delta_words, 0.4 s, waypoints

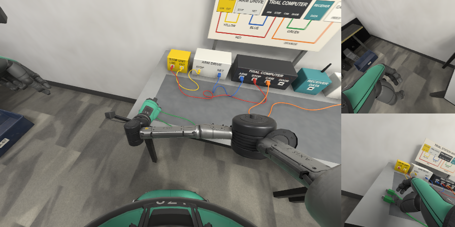R -107 488 376, -12 87 48, 41 -40 82, 19, tips 17 49 121, 21 83 125, 4 83 125, -10 41 66, -22 39 59. L -400 287 309, 32 95 3, 69 -21 -69, 20, tips 15 -29 124, 24 -64 126, 6 -64 125, -10 -40 66, -21 -39 60. Base. Head 0 49. Camera 526, 0 81 59, 100 0 0

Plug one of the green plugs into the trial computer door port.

R left 11 down 31 away 6 tipaway 0 open 1t500500500i500500500m500500500r500500500l500500499 L right 0 open 1t500500501i500500500m500500500r500500500l500500500 B500500500 E500500
